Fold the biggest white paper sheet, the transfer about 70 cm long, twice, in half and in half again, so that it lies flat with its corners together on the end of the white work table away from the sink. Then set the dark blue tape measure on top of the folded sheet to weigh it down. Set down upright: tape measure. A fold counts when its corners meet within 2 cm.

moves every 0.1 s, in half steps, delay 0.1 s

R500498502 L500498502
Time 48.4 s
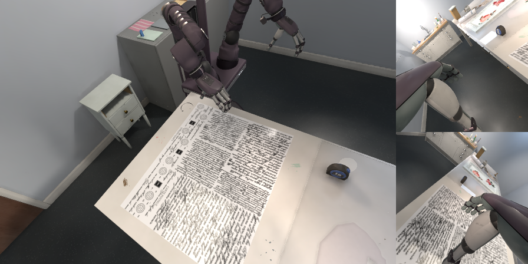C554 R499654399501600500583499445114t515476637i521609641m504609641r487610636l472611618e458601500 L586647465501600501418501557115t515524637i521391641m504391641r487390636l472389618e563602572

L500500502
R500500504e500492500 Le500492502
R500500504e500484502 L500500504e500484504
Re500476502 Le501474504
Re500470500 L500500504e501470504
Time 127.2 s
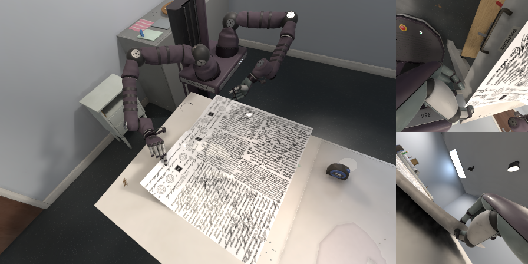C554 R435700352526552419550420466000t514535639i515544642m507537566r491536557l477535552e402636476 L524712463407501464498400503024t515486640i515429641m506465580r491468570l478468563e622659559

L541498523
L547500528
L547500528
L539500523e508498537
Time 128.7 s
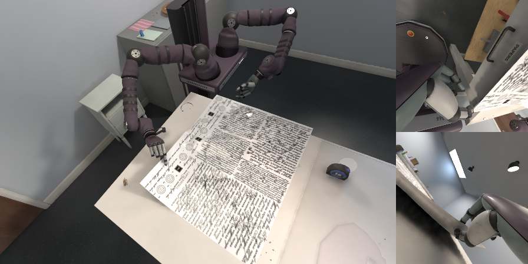C554 R435700352526552418550420466000t514535639i515544642m507537566r491536557l477535552e402636476 L535713469407503462496400502024t515486640i515429641m506465580r491468570l478468563e625659570

L510526485502484480500e496476481
L514530484500482480500e495472479
L519526478496478479500e495466479
L519524474495476479500e493464475
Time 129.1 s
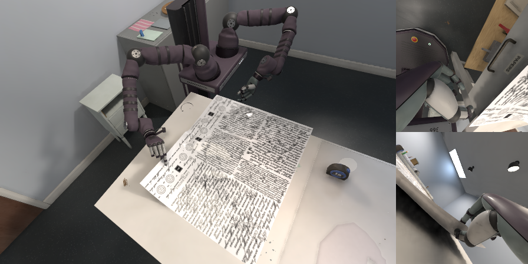C554 R435700352526552419550420466000t515535639i515544642m507537566r491536557l477535552e402637476 L537719465412513454485401500024t515486640i515429641m506465580r491468570l478468563e624656567

L520518472490474481500e491462473
L520510470486476484500e490458470
L518500470483478488500e488454470
L514492469481480494500e484452468
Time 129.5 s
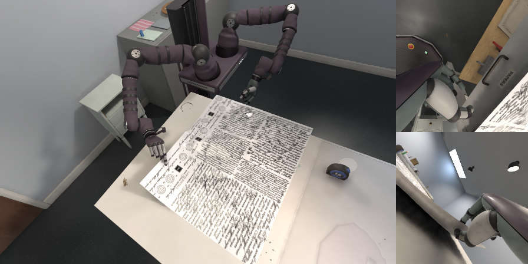C554 R435700352526552418550420466000t515535639i515544642m507537566r491536557l477535552e402636476 L541723460422520441474403502024t515486640i515429641m506465580r491468570l478468563e623650563

L506482470478484497500e482450468
L499476474475488503500
L493468479477494507500e478450469
L486466486478500513500e478448469
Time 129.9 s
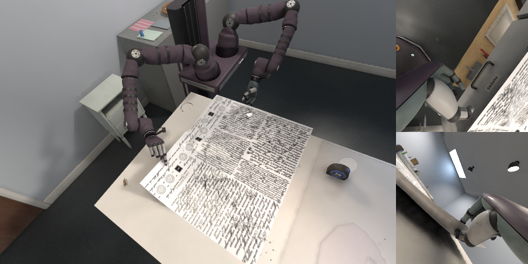C554 R435700352526552418550420466000t515535639i515544642m507537566r491536557l477535552e402636476 L543721453429513431471405512024t515486640i515429641m506465580r491468570l478468563e620642558

L478466495484508516500
L471466503488514519500
L470472510494518519500e475458475
L468476518498522518500e474460479
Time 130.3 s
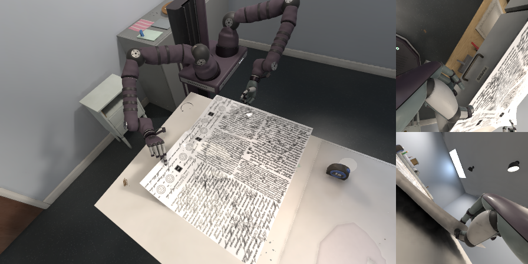C554 R435700352526552418550420466000t515535639i515544642m507537566r491536557l477535552e402636476 L539714452426499433480405524024t515486640i515429641m506465580r491468570l478468563e616634552

L467482524504526517500e474460481
L470486529510526513500e474460481
L474492531515526510500e474462483
L480498534517526506500e476464483
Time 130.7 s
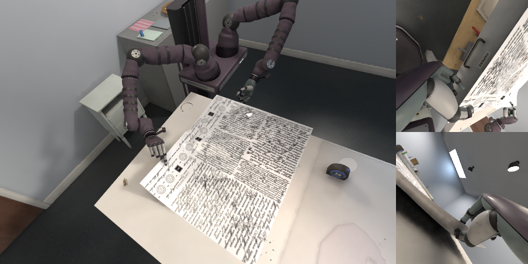C554 R435700352526552419550420466000t515535639i515544642m507537566r491536557l477535552e402636476 L533710456418491444494403525024t515486640i515429641m506465580r491468570l478468563e612627549

L484502532518524502500e476468485
L488502531518520500500e479470487
L492506529518518498500e481476490
L495506526518516498500
